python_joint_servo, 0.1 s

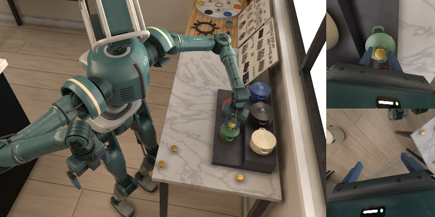R joints 43 93 -10 126 -67 115 -140, 275 -381 380, 0 0 -100, 0 100 0, 110. L joints 76 56 -91 98 81 -79 141, 462 285 118, 0 0 -100, -99 -13 0, 44. Torso joints 457. Base. Camera 737 -598 1216, -41 52 -75, 78 63 1
right.servo_j([0.753, 1.614, -0.171, 2.197, -1.175, 2.012, -2.446])
right.gripper.move(0.110)
left.servo_j([1.331, 0.972, -1.585, 1.716, 1.407, -1.381, 2.466])
left.gripper.move(0.044)
torso.move(0.457)
base.move(0.000, 0.000, 0.000)

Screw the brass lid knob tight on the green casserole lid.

right.servo_j([0.753, 1.616, -0.173, 2.197, -1.175, 2.010, -2.447])
left.servo_j([1.319, 0.973, -1.570, 1.716, 1.401, -1.387, 2.640])
